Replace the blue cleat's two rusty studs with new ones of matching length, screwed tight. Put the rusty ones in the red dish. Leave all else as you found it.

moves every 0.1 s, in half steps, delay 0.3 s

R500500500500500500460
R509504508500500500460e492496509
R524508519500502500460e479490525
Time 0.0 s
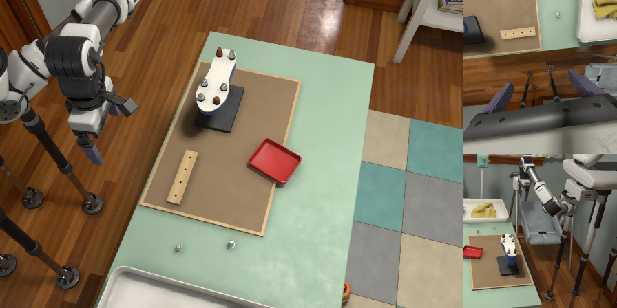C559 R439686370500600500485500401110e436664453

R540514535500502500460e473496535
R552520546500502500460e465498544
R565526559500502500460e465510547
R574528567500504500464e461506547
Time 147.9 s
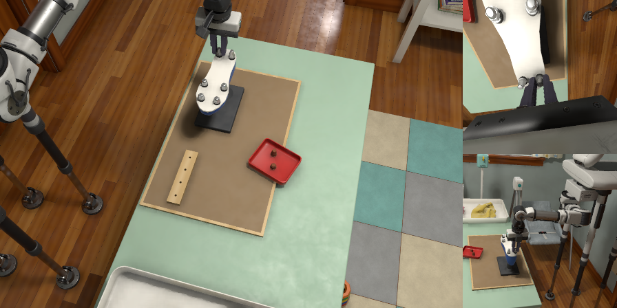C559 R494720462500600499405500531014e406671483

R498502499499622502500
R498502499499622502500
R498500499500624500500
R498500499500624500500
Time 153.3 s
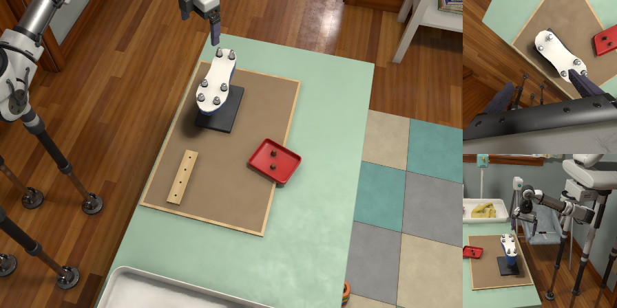C559 R483695457501600500565500424110e402667484

hold
hold
hold
hold
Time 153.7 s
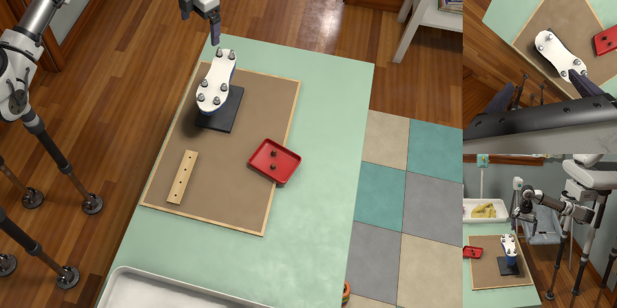C559 R483695457501600500565500424110e402667484

hold
hold
hold
hold
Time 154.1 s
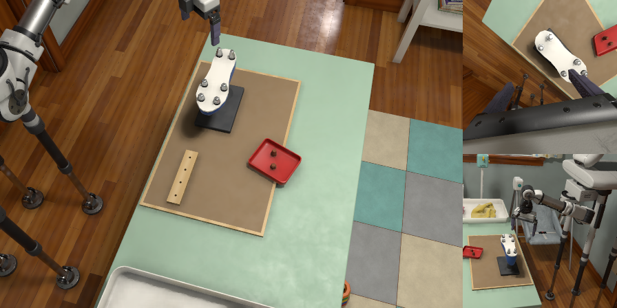C559 R483695457501600500565500424110e402667484

done
